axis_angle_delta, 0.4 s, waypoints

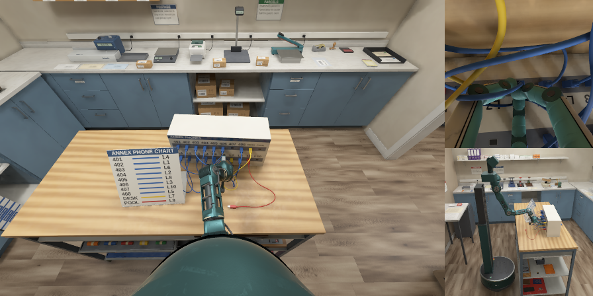R 632 -2 72, 81 2 -59, 31 84 45, 5, tips 0 -13 154, -3 -2 144, -13 8 152. Base. Head 0 50. Camera 107 0 828, 64 0 -77, 0 -100 0

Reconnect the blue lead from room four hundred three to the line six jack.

position: 0.0 0.0 0.0; gripper: 1.1; thumb: 0.0 0.2 -0.1; index: 1.8 1.0 1.1; middle: 0.0 0.0 0.0
base: 0.0 0.0 0.0
